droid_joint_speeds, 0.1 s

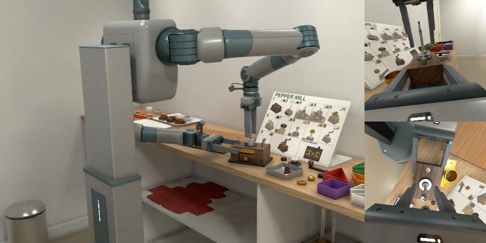R joints 92 30 -117 115 80 -66 -28, 510 -123 133, 0 0 -100, 91 41 0, 60. L joints 7 23 -46 98 109 -21 91, 492 -78 58, 40 -91 -9, -92 -40 0, 100. Torso joints 878. Base. Camera -842 -1400 607, 59 78 -22, 79 -61 -3

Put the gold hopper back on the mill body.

[-0.01, -0.15, 0.05, 0.04, -0.01, -0.05, 0.19, 0.53, 0.00, 0.00, 0.00, 0.00, 0.00, 0.00, 0.00, 0.30, 0.000, 0.000, 0.000, 0.00]
